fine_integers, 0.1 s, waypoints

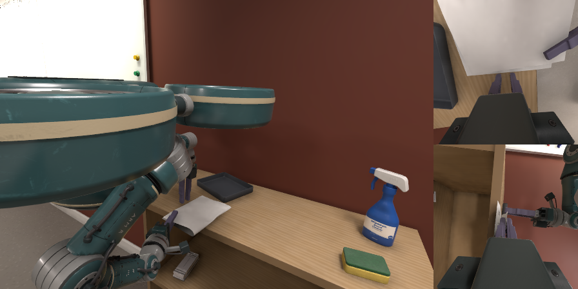R 199 -50 17, 92 39 0, 0 0 100, 2. L 295 -15 25, 0 5 -100, -99 12 1, 19. Camera -303 -513 459, 82 50 -27, 53 -85 3
19870,-5022,1679,9917,15027,15011,164,29523,-1486,2538,-20657,23216,570,1919

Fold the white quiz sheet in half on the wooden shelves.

19894,-5011,1665,9936,14966,15078,0,29525,-1490,931,-20694,23125,594,1919
